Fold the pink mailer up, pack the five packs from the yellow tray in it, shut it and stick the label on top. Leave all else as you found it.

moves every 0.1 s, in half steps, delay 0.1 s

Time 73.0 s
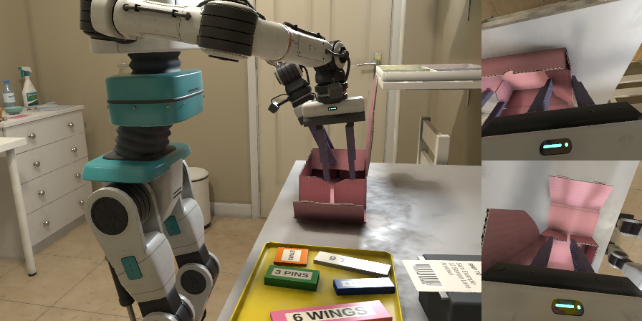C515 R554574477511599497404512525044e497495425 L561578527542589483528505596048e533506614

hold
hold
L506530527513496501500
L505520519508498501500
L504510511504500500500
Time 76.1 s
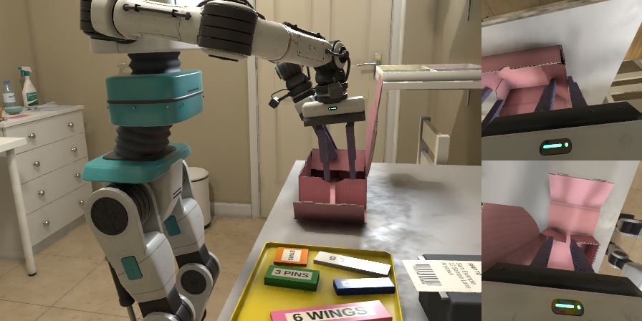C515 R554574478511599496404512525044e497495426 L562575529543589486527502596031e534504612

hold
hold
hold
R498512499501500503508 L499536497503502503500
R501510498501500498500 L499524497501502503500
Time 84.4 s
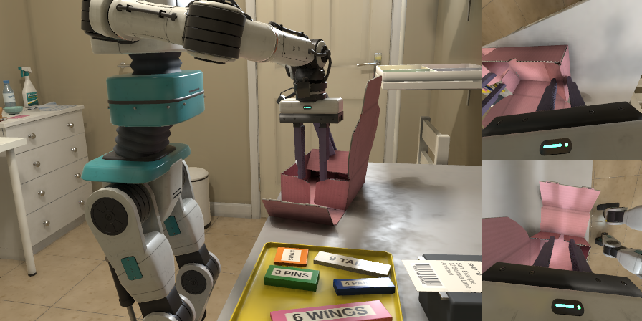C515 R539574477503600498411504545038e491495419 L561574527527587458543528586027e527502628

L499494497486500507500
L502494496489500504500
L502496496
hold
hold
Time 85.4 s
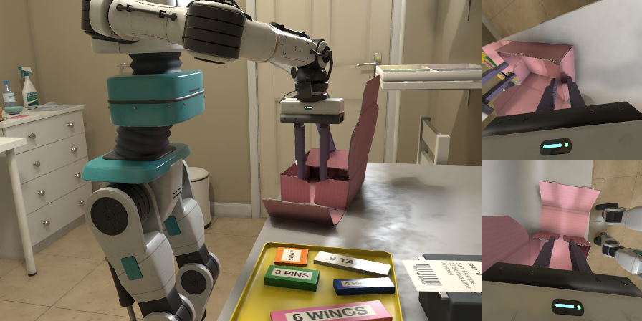C515 R539574477502600499410502544038e491495419 L560572527518578440539550577027e521503636

hold
hold
hold
L498506495513500495500
L499510493527500488500
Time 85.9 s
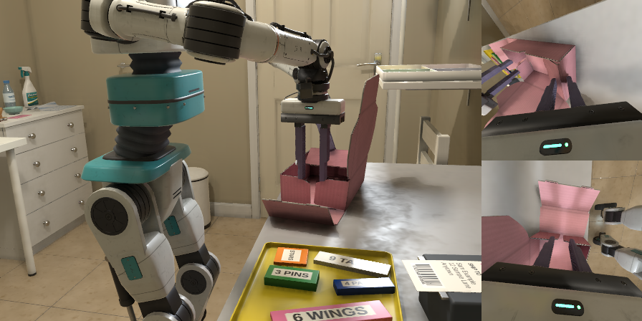C515 R538574477501600500410501544038e491495419 L560572528516576437537555575027e520503637

L499512493533500484500e534494458
L499516493536500483500
L501522494538500484500
L500526496536500483500
L502528496533500484500
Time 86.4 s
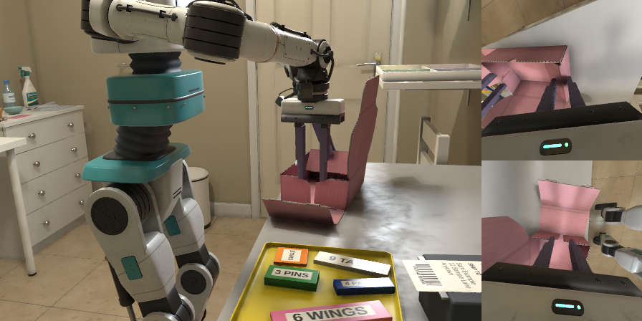C515 R539574477501600500410501544038e492495419 L560575527529588462543523587027e528502626

L501528498530500487500
L501526498519500491500
L500524500509500495500
L500518500
hold
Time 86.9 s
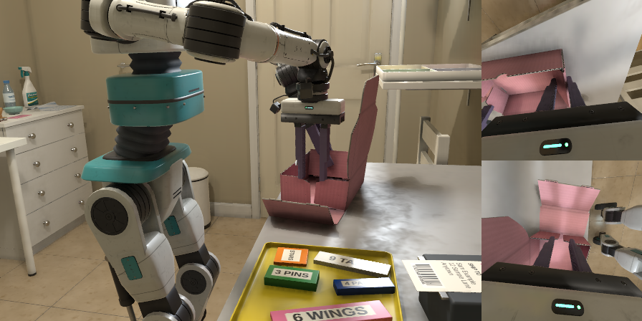C515 R539574477501600500410501544038e492495419 L560580527540590481544499590027e533505613

hold
hold
L502524505501500503490
L504538511501498503490
L503534512502498501490
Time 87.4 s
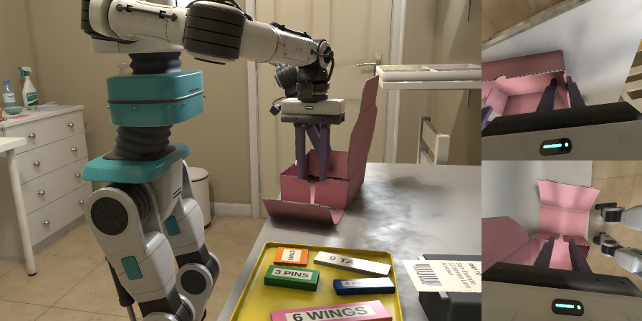C515 R538574477501600500410501544038e491495419 L560582527539590481544500590027e532506614

L505522513
L503514508502500501490
L504514506502500501491
L504510506502500501491
L502506501502500501496
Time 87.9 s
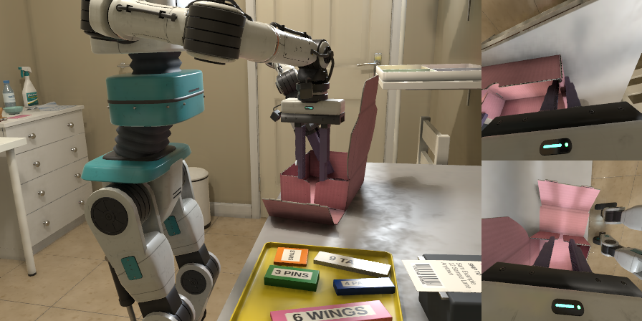C515 R538574477501600500410501544038e491495419 L560586529539590481544499590012e532507615

hold
hold
hold
L501506498501500503497
hold
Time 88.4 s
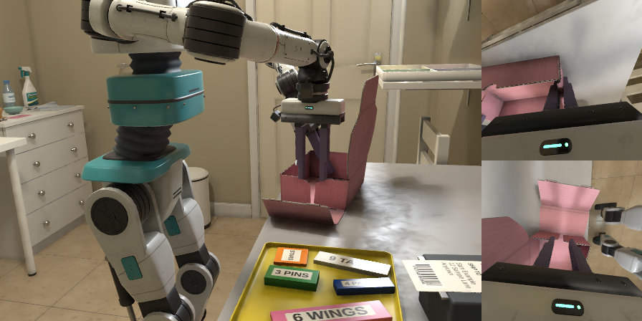C515 R538574477501600500410501544037e491495419 L560586529540590482543499590009e532507614

hold
hold
R497500497499500502463
R497482497
R500460500
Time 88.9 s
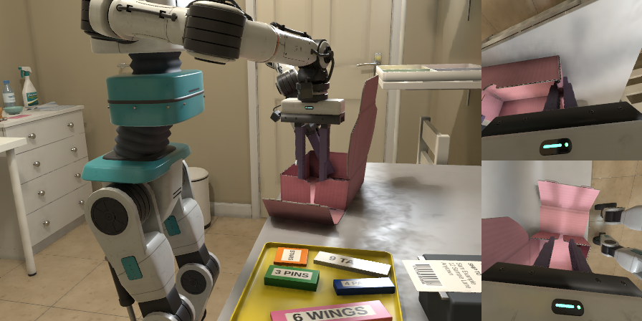C515 R538573477500600499410501544038e491495419 L561586529540590482543499590008e532507614

R506450502502502501500 L499506502
R517464516503514499500 L501504503
R534482537502526496500 L501504503499496502500e503494499
R552484555502536494500e540492548 L504504506499492502500
R563482566506546492500e543490556 L505504509501490503500
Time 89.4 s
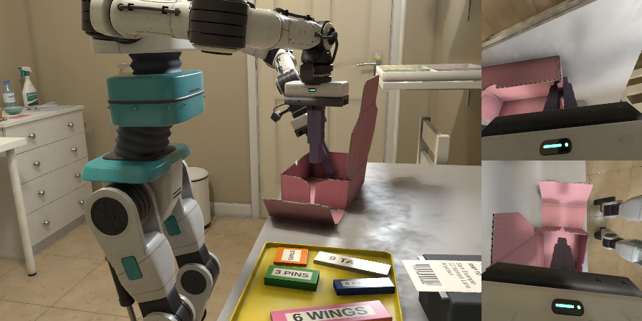C515 R542564480501600501415501553000e494492421 L561586528540590482542499591008e532507614

R565482572507550490500 L506502511502486501500
R566484574507550490500 L504504511502484501500
R562486577508552492500 L506504507499486502500
R556492577511556496500 L508504508499486502500
R544502576516560498500 L506504507502488501500
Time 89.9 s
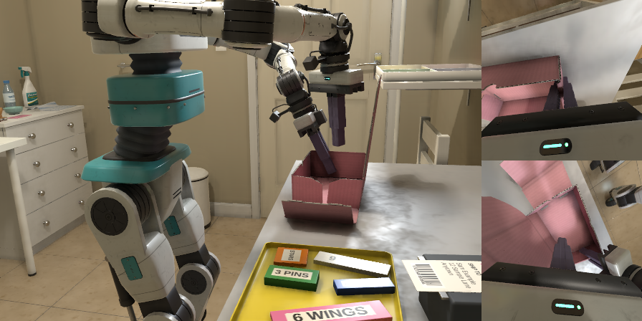C515 R559559500509599504448502586000e506491439 L562586530541590487532499595008e532508613

R535508574520564500500 L504506506502492501500
R534512573521566502500e514514554
R532516573521564502500e511510550
R527524564517554501500e506522546
R522532551513540501500e502524540
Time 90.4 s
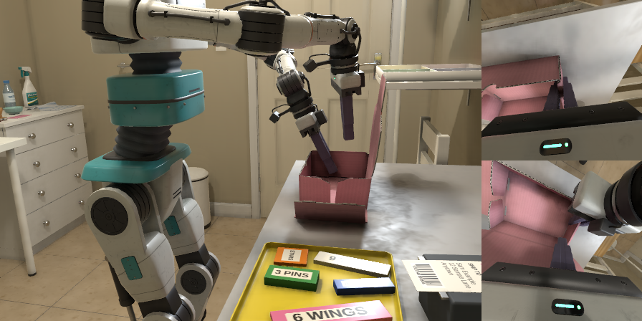C515 R570562522513598514511484598000e511495458 L562586531542590489526499596008e532508612

R514534532506520501500
R506532516503506499500
R504528506
R503524499
R500522500
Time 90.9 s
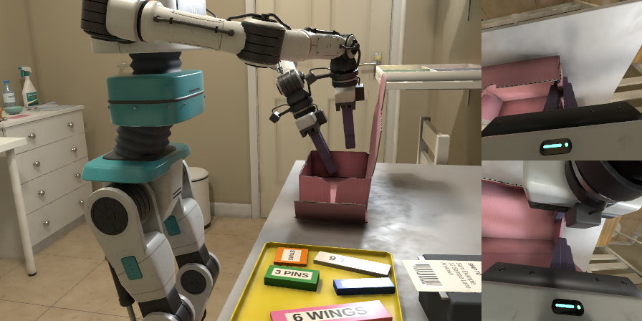C515 R573570529515597517525480595000e510500463 L562586531542590489526499596008e532508612

R500520500
R501526498
R501534498
R501540498
R501546498
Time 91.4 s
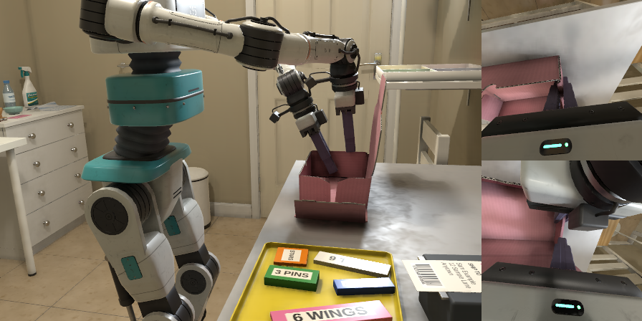C515 R573571529516597518525479595000e510500463 L562586531542590489526499596008e532508612

R501550498
R501554498
hold
hold
R500554496
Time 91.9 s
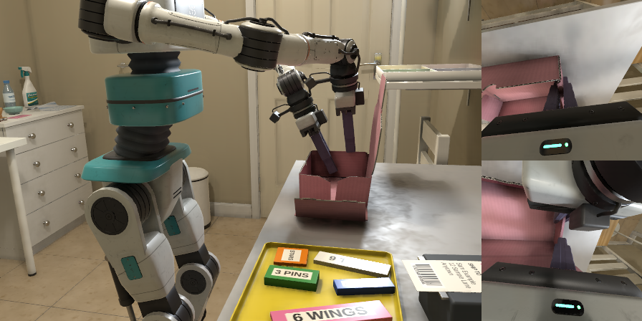C515 R573571529516597518524478595000e510501464 L562586531542590488526500596008e532508613

hold
hold
hold
L501506503504498502503
hold
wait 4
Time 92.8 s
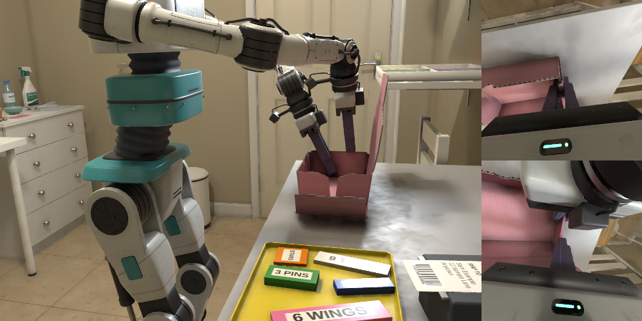C515 R573571530516597519524478595000e510501464 L562586531541590489526500597012e532508612

hold
L504502500500500500495
hold
hold
hold
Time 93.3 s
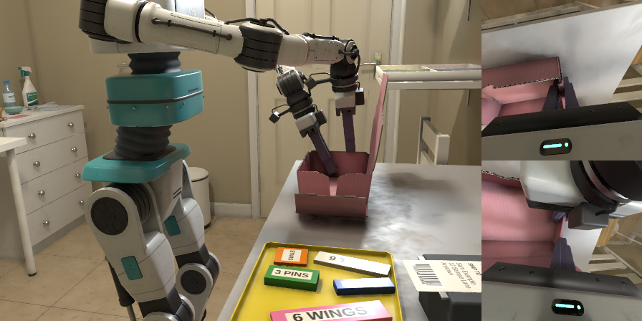C515 R573571530516597519524478595000e510501464 L562586531542590489526499597012e532508612

hold
hold
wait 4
L508506501
L510506502
hold
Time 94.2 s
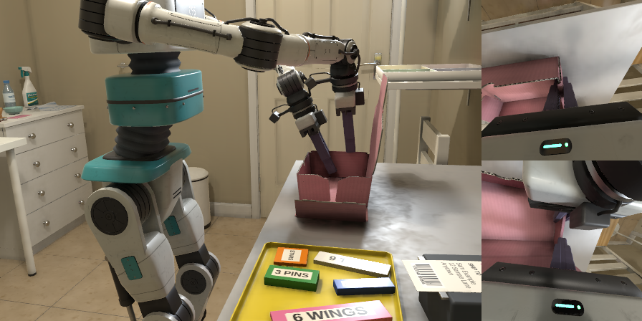C515 R573571529516597518524478595000e510501463 L562586531541590489526500596009e532508613

hold
R500542496 L510506502503498499504
R500530496
R500520496
R499510497
R499508497 L509506504502498501504
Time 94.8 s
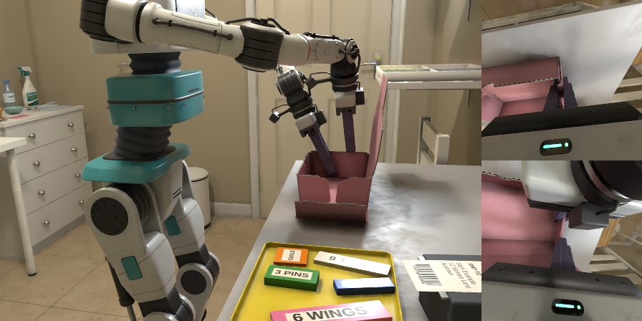C515 R573571529515597518524479595000e510501463 L562586531541590489526500597009e532509612

L504504502502500501497
hold
R501510498
hold
hold
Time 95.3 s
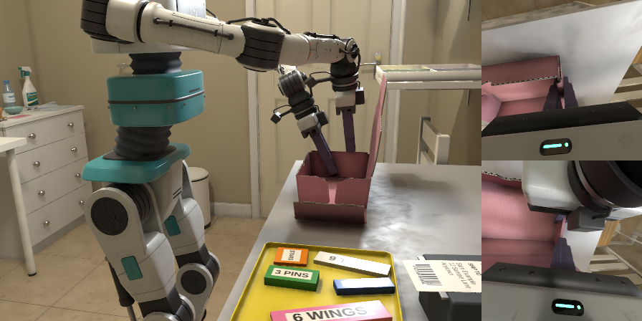C515 R573571529515597517525479595000e510501463 L563587531541590490526499597010e532508612

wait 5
R500516496499502502500
R502524494499504502500
R501530494
R501538494 L501502503500500500497
R501544494 L502502501500500500508
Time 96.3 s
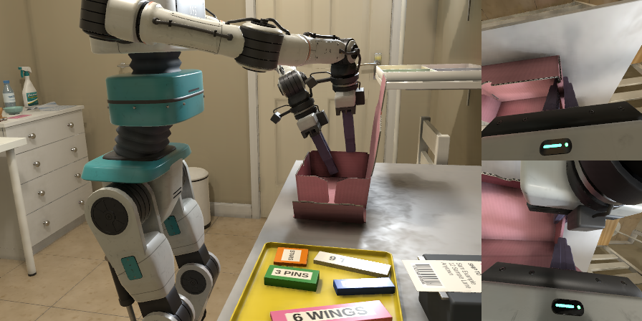C515 R573571529515597518526479594000e510501463 L563587531542590490526499597010e532508612

R501548492
R501550492 L502504501
hold
hold
hold
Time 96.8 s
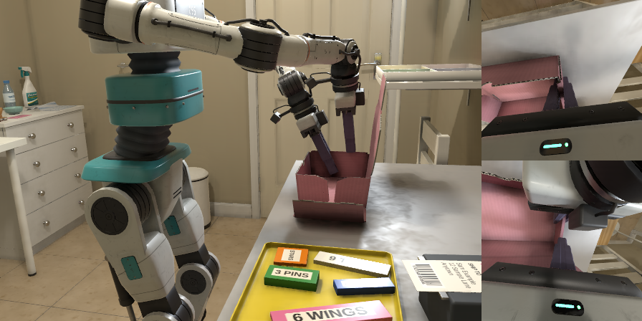C515 R573571529515597519526478594000e510501464 L563586531542590489527500596010e532508612

hold
hold
R501536492
R501522492e499498497
R501510492
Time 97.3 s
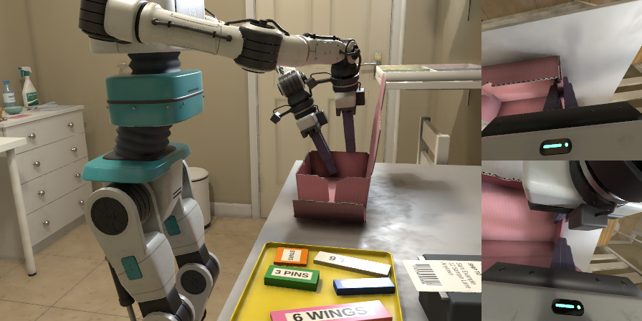C515 R573571529515597519526478594000e510501464 L563586531542590489527499596010e532509612

R501502494
R501498494
R502498494
R501498498
hold
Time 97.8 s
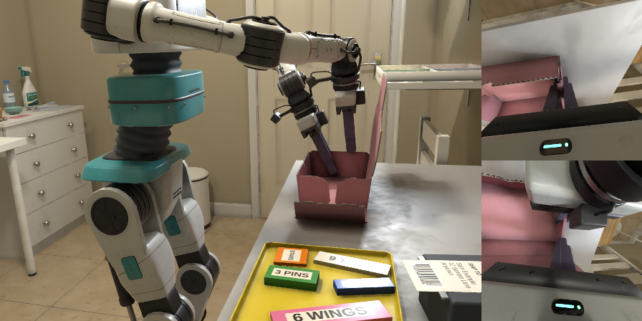C515 R573571528515597517527480594000e510500463 L563586531542590489526499596009e532508612

hold
hold
L500502500500498500515
L500502500500498500504
hold
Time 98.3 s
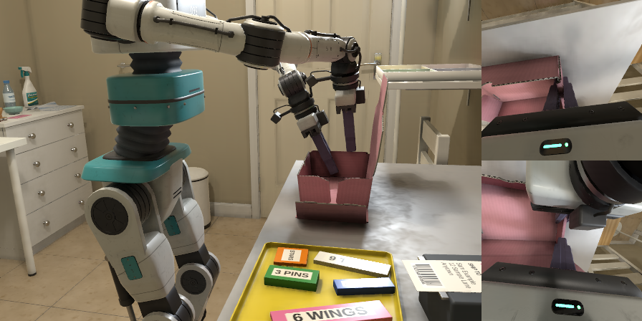C515 R573571528515597517526480594000e510500463 L563587532542590490526499597009e532508612

hold
L500502500
hold
L500500500500500500497
hold
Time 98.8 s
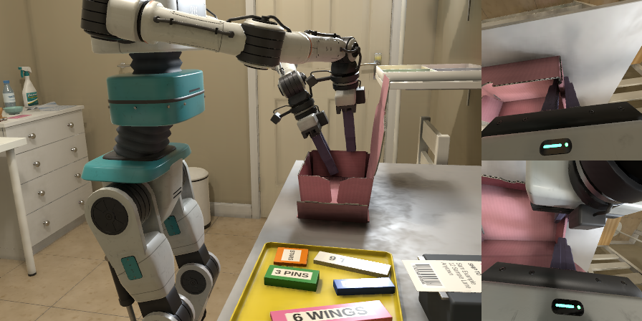C515 R573571528515597517526480594000e510500463 L563587532542590490525499597014e532509612

hold
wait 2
L496498498
L496498498500500500505
hold
hold
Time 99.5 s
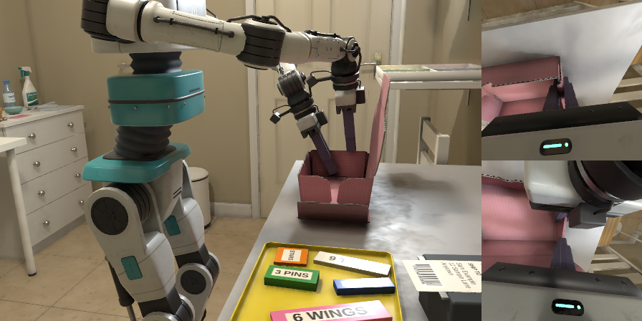C515 R573571528515597517526480594000e510500463 L563587531542590490525499597011e532509612

hold
hold
L500500500500500500497
hold
L500500500500500500497
L500500500500500500497
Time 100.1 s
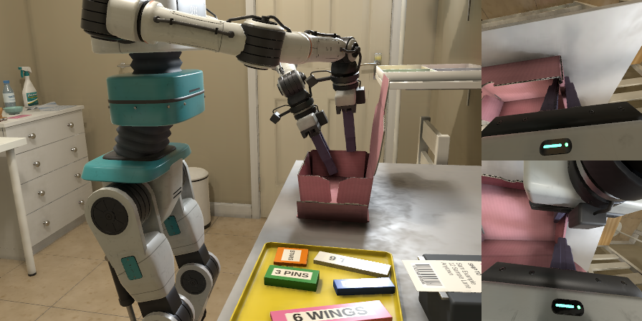C515 R573571528515597517526480594000e510500463 L563586531542590490525499597014e532509612

L500500500500500500497
hold
R500502500 L498500499500500500496
R502504501
hold
L500500500
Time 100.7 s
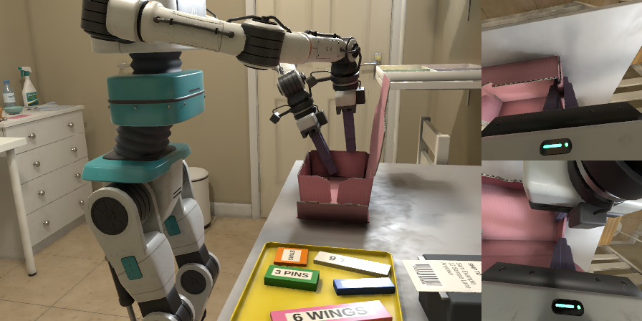C515 R573571528515597517526480594000e510500463 L563586531542590490525499597010e532509612

hold
hold
R500510500
R500516500
R501524498
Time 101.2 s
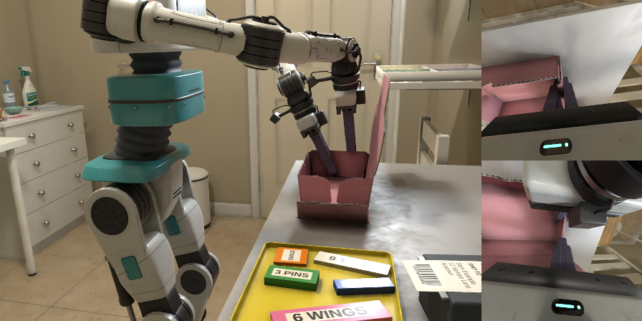C515 R573571528515597517526480594000e510500463 L563587531542590490525499597010e532509612

R501530498
R501538498498500499500
R501544498
hold
hold
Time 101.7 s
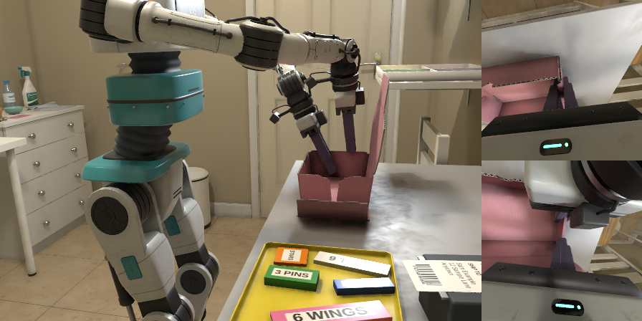C515 R573571529516597518526479594000e510500463 L563586532542590490525499597010e532509612

R500530496
R500516496
R501500498
R500480496
R494458480
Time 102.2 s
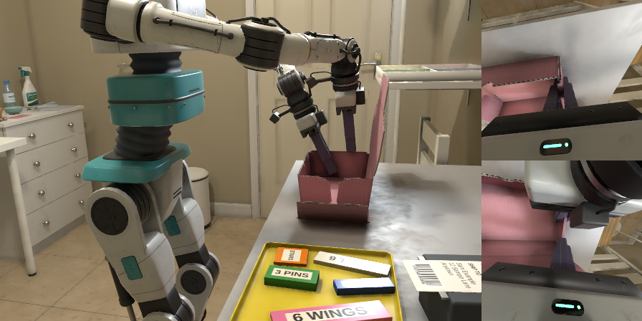C515 R573571528515597517526480594000e510500463 L563586531542590490525499597010e532509612

R488446458498494499500
R474456439490468498500e495470441
R464470428483444499500e491468440
R459484423478430499500
R459492423477424499500
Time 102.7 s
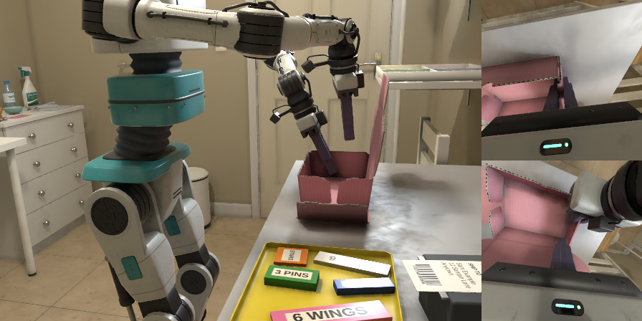C515 R568560516513598513504486599000e509494450 L563586531542590490525499597009e532509612

R459496423478422499500
R461500424480422502500
R465508424483424504500
R467512425489424506500e474492449
R467516425491424507500e473490451
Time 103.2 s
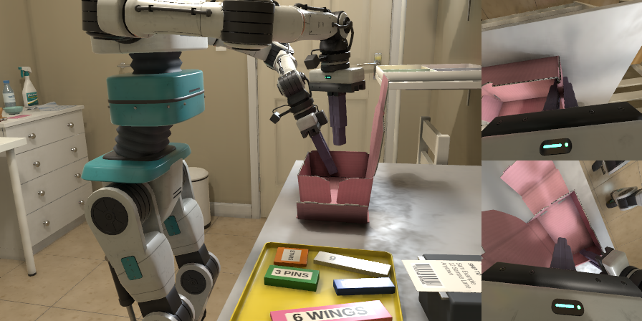C515 R557559495509600502437504577000e503491435 L563586531542590490525499597009e532509612

R470520428492426508500
R475526441494442508500
R482532455497462507500
R491528474498482504500
R498518490499496502500
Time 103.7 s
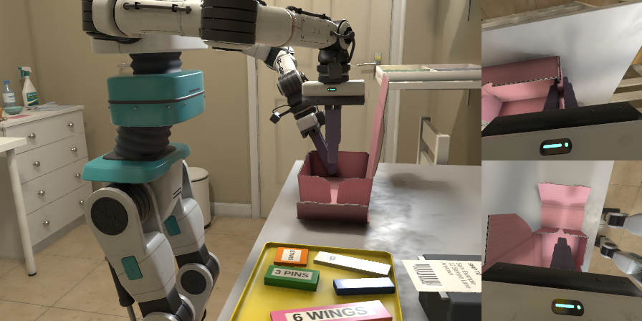C515 R550565477502600500404502529000e496491424 L563586531542590490525499597009e532509612

R499508497
hold
hold
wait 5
R504502502500498500540
R506506501500496500540
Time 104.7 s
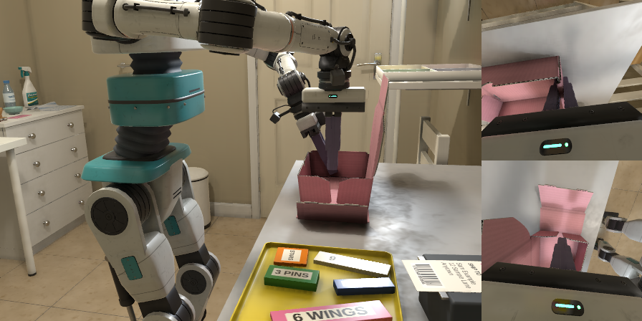C515 R550568476501600499404501527000e496492424 L563586531542590490525499597009e532509612

R504508500500496500540
R503508499500498500540
R500508500500500500536
R500508500
R500510500
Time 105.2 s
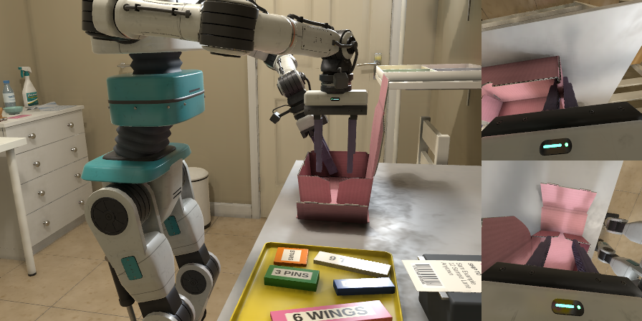C515 R550570476501600499403501525062e496493424 L563586531542590490525499597009e532509612

R500510500
R500512500
R500514500
R500514500
R500514500
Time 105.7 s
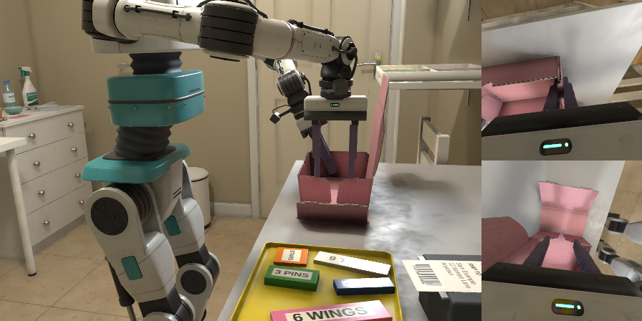C515 R550573476501600500403501525061e496495425 L563586531542590490525499597009e532509612

hold
R500514500
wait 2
R500516500500500500487 L500500500500500500497
R500518500
hold
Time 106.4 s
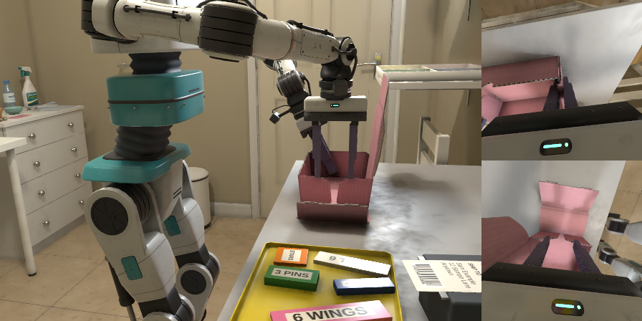C515 R551573476501600499403501525060e496495425 L563586531542590490525499597009e532509612

R498516499 L500502500499500502504
hold
R498516499 L500500500502500501500
L502502501504500500504
L502502501509502500500
L501504503512500498500
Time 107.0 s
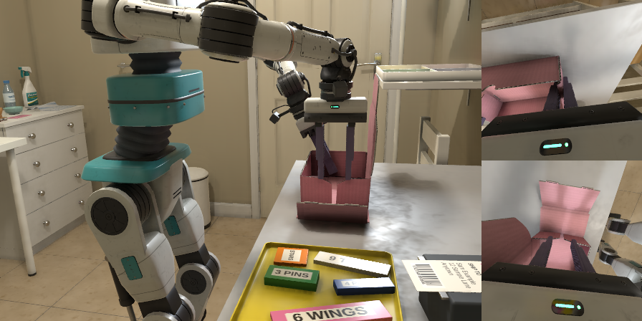C515 R551573476501600499403501525047e496495425 L563586531542590490525498597009e532509612

L501506503514500497500
hold
hold
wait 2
R497506501
R497494501
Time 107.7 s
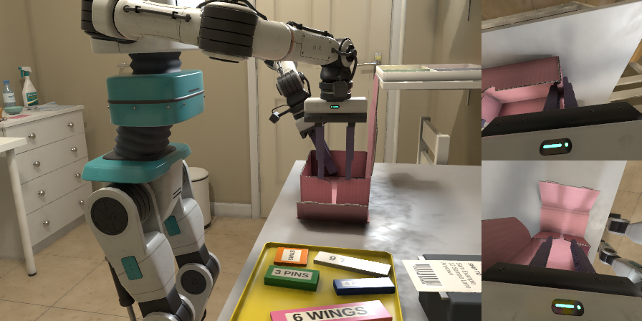C515 R551573476501600499403501525047e496495425 L563586532543590492526496596009e533509610

R497478501
R500464500
R503464503
R503472508
R503486508
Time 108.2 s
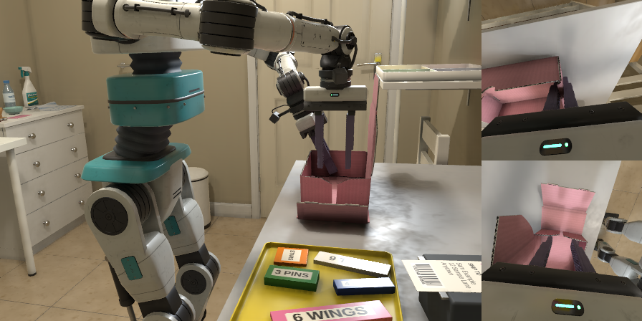C515 R551567477501600499403501525048e496492424 L563586531543590492526496596009e533509610

R501496503
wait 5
R501502498
hold
hold
hold
R508496521503520499460e511492514
R520488544504542495460
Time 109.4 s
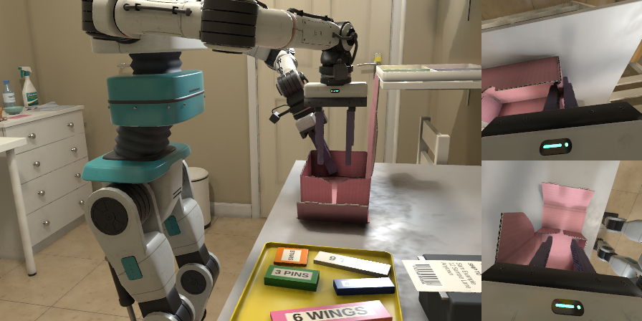C515 R551565477501600499403501525048e497492425 L563586531543590492526496596009e533509610

R531482564506560492460
R536480577508574491500
R537480581510580491500
R537484581511580494473
R539492582514578497500e528500562
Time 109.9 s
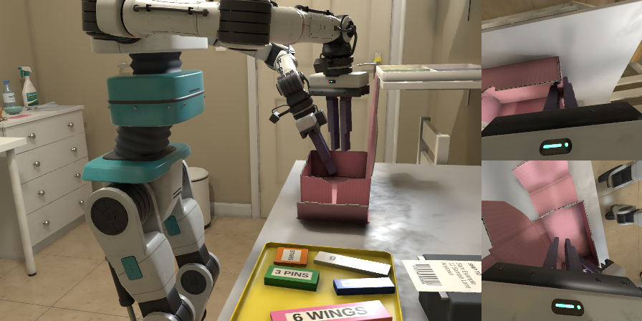C515 R560560497509600503440503580006e505491439 L563586531543590492526496596009e533509610

R539502587520578500500
R539508587523578501500
R538512584523576503500
R534520573521564502500
R527530559517548501500
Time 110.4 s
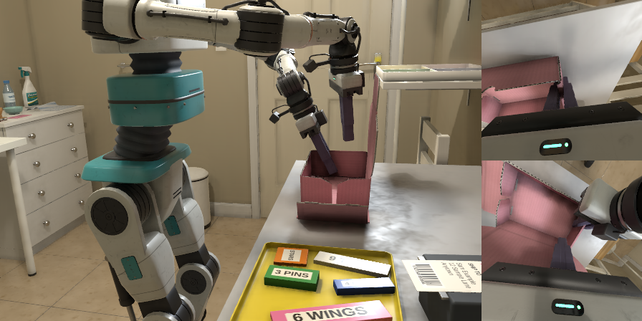C515 R569561518512598512502487599000e510494454 L563586531543590492526496596009e533509610

R517534536509528500500
R509534519
R504530506
R502526501
R501520498
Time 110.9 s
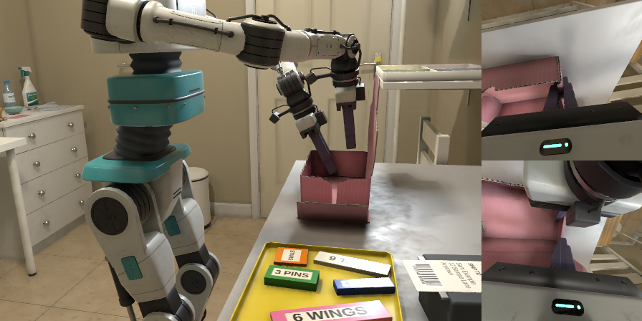C515 R573570528515598516525480595000e510500463 L563586531543590492526496596009e533509610

R501520498
R501524498 L502504505
R501532498
R501538498e497510503
R502544496
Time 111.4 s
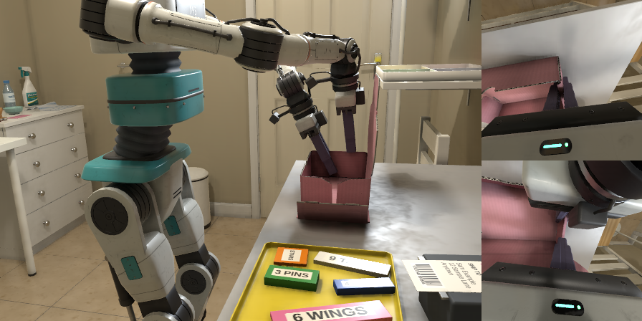C515 R573571528516597517524479595000e510501462 L563586531543590492526496596009e533509610

R502550496
R502554496
R502556496
L503504503512498498504
hold
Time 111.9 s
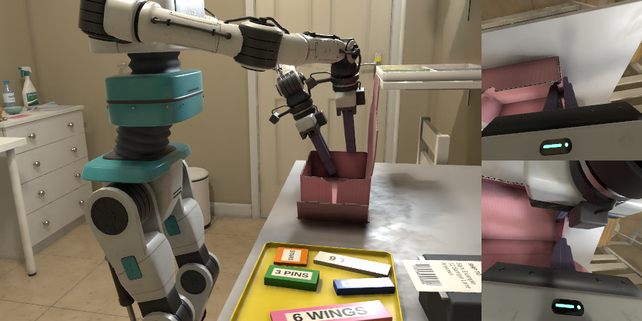C515 R573571528515597518524478595000e510501462 L563586531543590492526496596010e533509610

hold
hold
hold
hold
hold
